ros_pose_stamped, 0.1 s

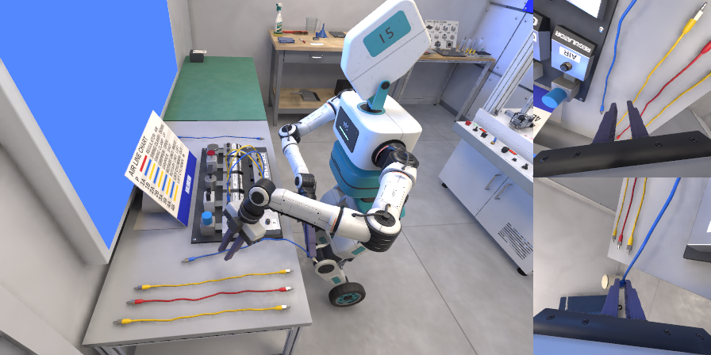R 329 366 31, 4 87 -49, 8 -49 -87, 12. L 614 372 85, 41 7 -91, -54 82 -18, 23. Base. Camera 587 862 816, -13 -75 -65, -99 12 6
right_pose: {position: {x: 0.3291, y: 0.3661, z: 0.0311}, orientation: {x: -0.862, y: -0.022, z: -0.038, w: 0.505}}
right_gripper: {position: 0.0119}
left_pose: {position: {x: 0.6144, y: 0.3724, z: 0.0853}, orientation: {x: -0.300, y: 0.930, z: -0.031, w: 0.210}}
left_gripper: {position: 0.0234}
base: {forward: 0.0000, left: 0.0000, turn_left: 0.000}

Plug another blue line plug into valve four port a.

right_pose: {position: {x: 0.3291, y: 0.3663, z: 0.0311}, orientation: {x: -0.862, y: -0.021, z: -0.038, w: 0.505}}
right_gripper: {position: 0.0000}
left_pose: {position: {x: 0.6668, y: 0.3540, z: 0.0915}, orientation: {x: -0.194, y: 0.938, z: -0.017, w: 0.285}}
